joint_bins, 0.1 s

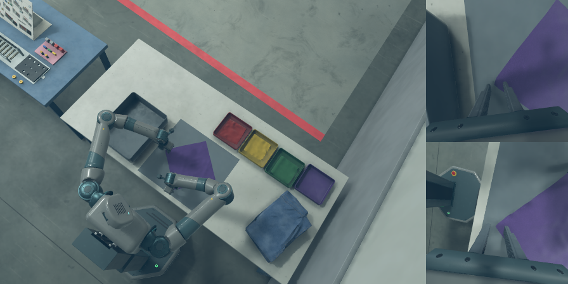R joints 91 18 -114 128 75 -71 18, 403 -37 834, 1 0 -100, 100 9 1, 39. L joints 88 36 -106 105 83 -73 75, 579 173 833, 0 -2 -100, 9 -100 2, 35. Torso joints 700. Base. Camera 131 -421 2976, 30 16 -94, 59 -81 5

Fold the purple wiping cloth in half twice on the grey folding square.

127 128 127 127 125 128 129 70 127 128 128 127 127 129 128 70 128 128 128 128
